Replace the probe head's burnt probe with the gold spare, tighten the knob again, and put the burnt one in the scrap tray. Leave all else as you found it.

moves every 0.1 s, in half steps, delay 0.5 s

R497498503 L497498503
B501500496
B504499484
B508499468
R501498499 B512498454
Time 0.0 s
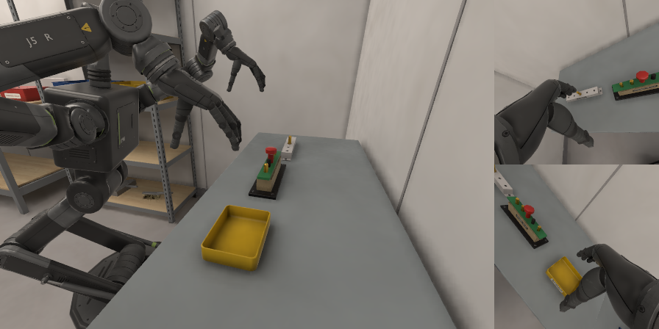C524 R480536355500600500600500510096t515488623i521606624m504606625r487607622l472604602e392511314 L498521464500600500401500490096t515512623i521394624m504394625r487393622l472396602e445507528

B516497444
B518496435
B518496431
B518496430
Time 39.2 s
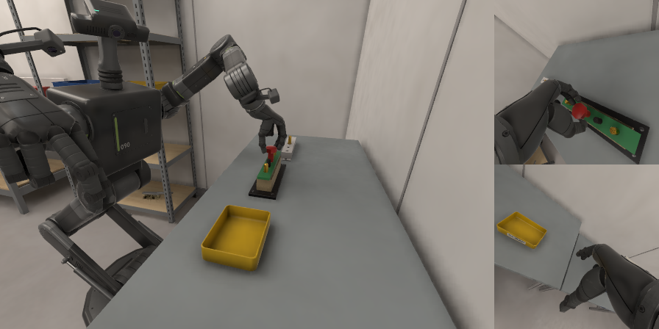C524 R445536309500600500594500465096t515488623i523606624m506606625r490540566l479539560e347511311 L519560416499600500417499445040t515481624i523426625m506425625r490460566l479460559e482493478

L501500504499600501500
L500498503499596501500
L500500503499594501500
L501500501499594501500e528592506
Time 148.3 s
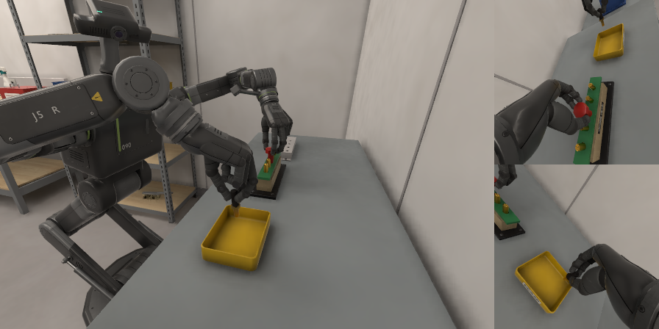C524 R495555337512599501599488508004t515536624i524556625m506555625r490543556l478542551e395529304 L520561416501600499461502592029t525476625i525430626m504434625r489457556l478458551e489517515

R497554517502500470500 L496416528499480501500t495506500i499495500m501493500r500500506l500501503e478458515
R497558511502498482500 L495430547500466500500l501502503
R497550506 L494454558500460500500t498500500r500500504l501501503
R500530503500500497500 L494466558500460500500
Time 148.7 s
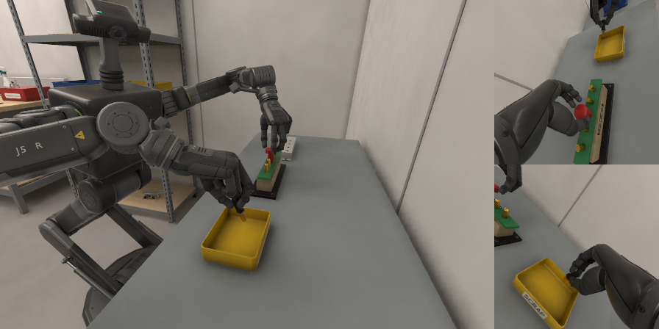C524 R495562341538592503592462508005t515536624i524556625m507555625r490543556l478542551e385537301 L519558416500600499460501592038t524480624i525425626m504429625r490458557l478459551e489516514

L493476556501460501500
R500502500 L493478556501458501500l500500501
L493478556500458500500l500500501
L493478556500460500500
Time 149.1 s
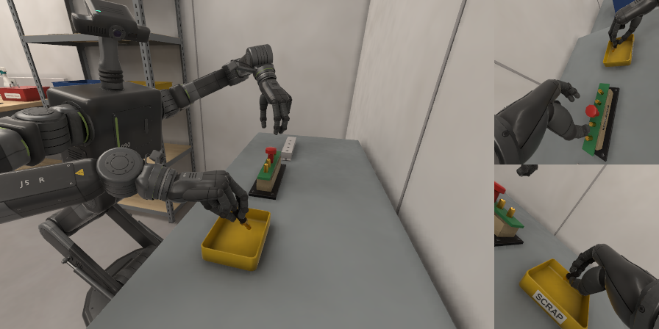C524 R495572344556582505582443507005t515536624i524556625m507555625r490543556l478542551e380546301 L518544421500600499449501586061t516491624i524415626m506415625r490460564l478461556e485509517

L493478556501460501500
R499498501 L493478556501460501500e475484523
L493480554500462500500e477484519
L493482548501466499500
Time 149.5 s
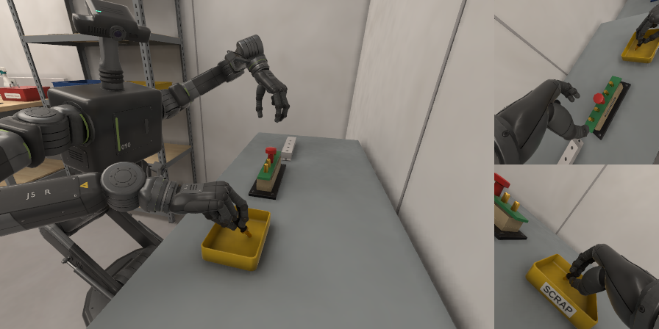C524 R496576344557582506581442507005t515536624i524556625m507555625r490543556l478542551e379548301 L518538432500600499427500568061t515491624i524415626m506416625r490460566l479461558e480505524

L493486537503474500500
Rt500506499i499498500m499497499 L497490523501484501500
Rt500502500i500499500m500499500 L497494511500492500500
Rt500499500i500501500m500501500
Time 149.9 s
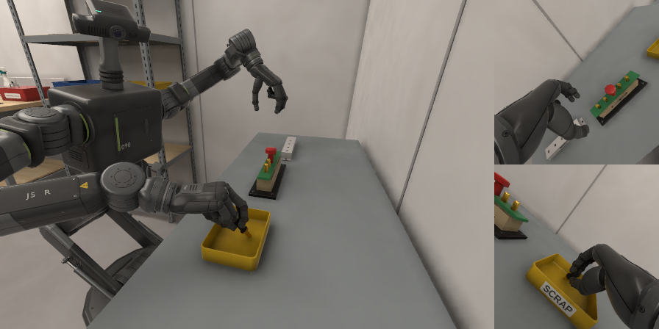C524 R496576344557582505582442507005t515536624i524556625m507555625r490543556l478542551e379548301 L517534443499600499411500545061t515491624i524415626m506416625r490460566l478461559e475503530

Rt500499500
Rt500498499i500502499m500502499 L499498501
Rt500498500i500503500m500503500
Rt500494500i500506500m500507500r500499501l500499501
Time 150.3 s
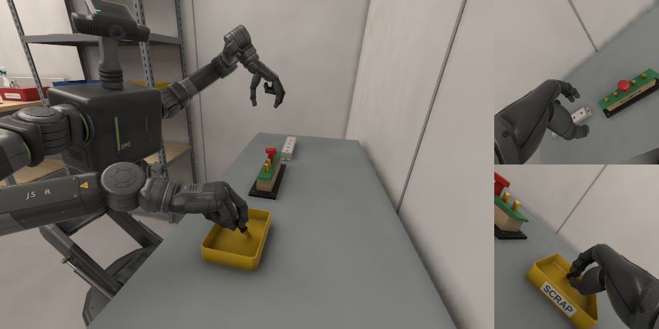C524 R496576344557582505582442507005t515536624i524556625m507555626r490543556l478542551e379548302 L516532450500600499404500528061t515491624i524415626m506416625r490460566l478461559e472502532

Rt500494500i500507501m500509500r500499502l500500503
Rr500498506l500499504
Rt501498500r500499504l501498506
Ri500501500r500499506
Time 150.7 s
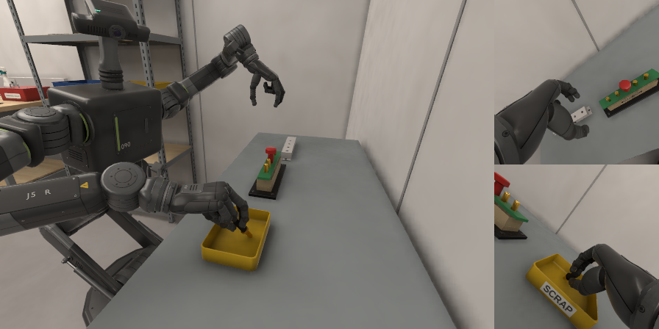C524 R496576344557582505582442507009t514533624i524558625m507557626r490543556l478542551e379548302 L516531451500600499404500526061t515491624i524415626m506416625r490460566l478461559e472502533

Rr500499505l500500502
Rr500499503l500500502
Rr500500502
Rl501499502
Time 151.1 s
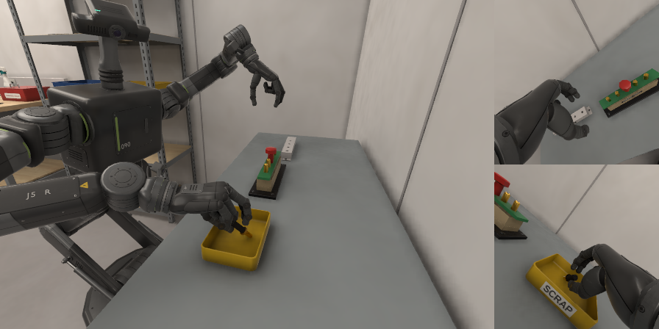C524 R496576344557582505582442507023t514527624i524565625m507566625r490542558l478542554e379548302 L516531451500600499404500526061t515491624i524415626m506416625r490460566l478461559e472502533

hold
hold
hold
R497498500
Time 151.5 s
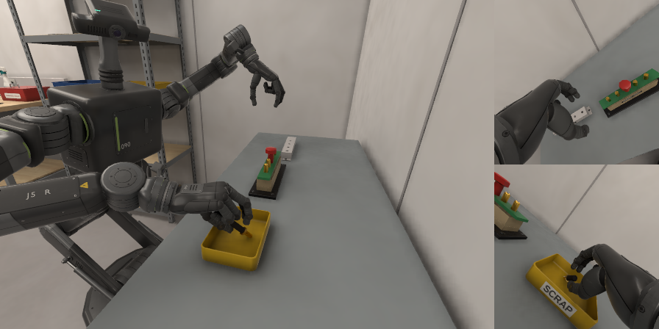C524 R496576344557582505582442507025t515526624i524566625m507567625r490540565l478540559e379548302 L516532451500600499404500526061t515491624i524415626m506416625r490460566l478461559e472502533

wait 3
R500484500t500494500i500507500m499506500
R499468499t500489500i500512500m499511500
R493440498498500507500t500488500i500512500m500511500
R486416500498500516500
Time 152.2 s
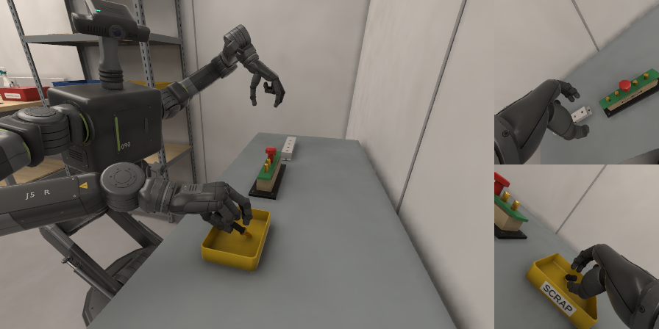C524 R495576344557582505582442507025t515526624i524566625m507567625r490540566l479539560e379548301 L516532451500600499404500526061t515491624i524415626m506416625r490460566l478461559e472502533

R480394500498500527500t500497500
R476390501496500534500m500501500
R474392502498500535500e534434506
R476402504498498532500e535442508
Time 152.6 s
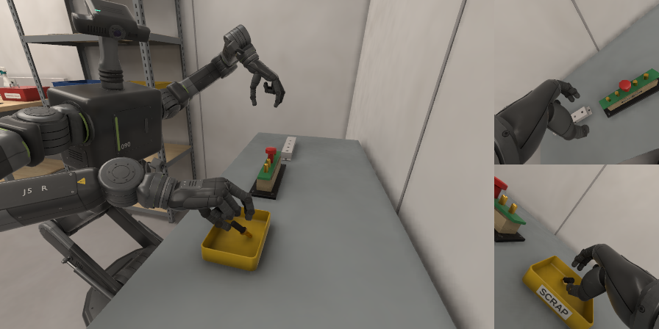C524 R495573344557582505582443507041t515519625i524574625m506575625r490540566l479539560e379547301 L516532451500600499404500526061t515491624i524415626m506416625r490460566l478461559e472502533

R480424502498498524500e531454509
R486452502498498516500
R493476501500500508500
hold
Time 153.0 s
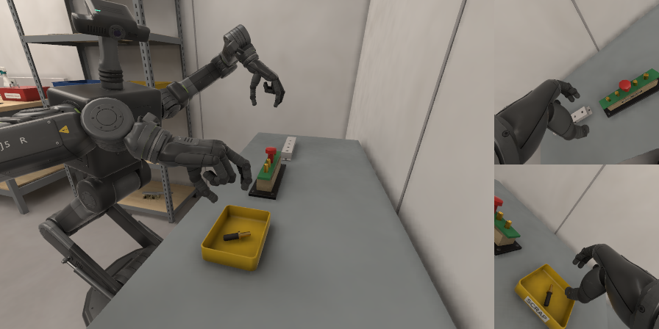C524 R491553343541591503591459507050t515514625i524579625m507579625r490540566l479539560e381536301 L516531451500600499404500526061t515491624i524415626m506416625r490460566l478461559e472502533

hold
hold
hold
hold
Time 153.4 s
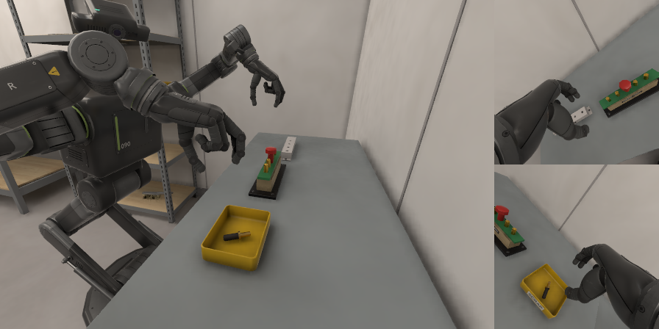C524 R487540343527596503596473509050t515514625i524579625m506579625r490540566l479539560e386527303 L516532451500600499404500526061t515491624i524415626m506416625r490460566l478461559e472501533

hold
hold
hold
hold
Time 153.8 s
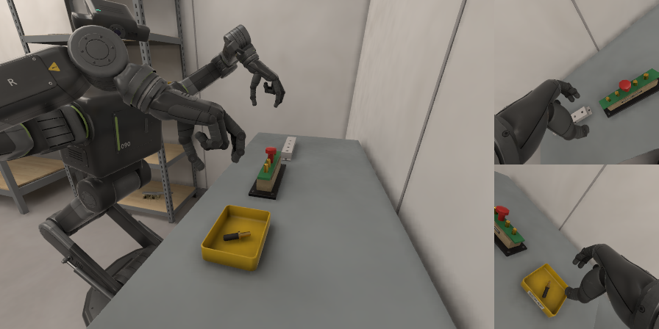C524 R487540343526596503596474508050t515514625i524579625m506579625r490540566l479539560e387527303 L516532451500600499404500526061t515491624i524415626m506416625r490460566l478461559e472501533

hold
hold
hold
hold
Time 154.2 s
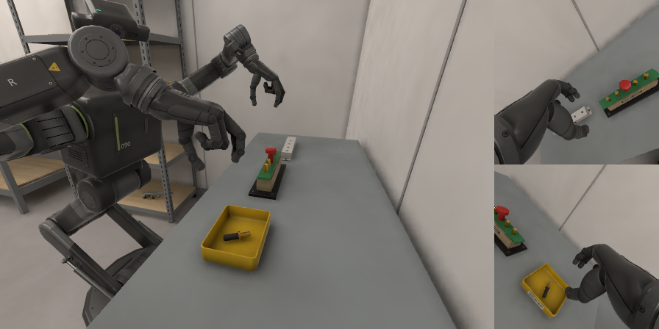C524 R488540343526596503596474508050t515514625i524579625m506579625r490540566l479539560e387527303 L516532451500600499404500526061t515491624i524415626m506416625r490460566l478461559e472501533

done
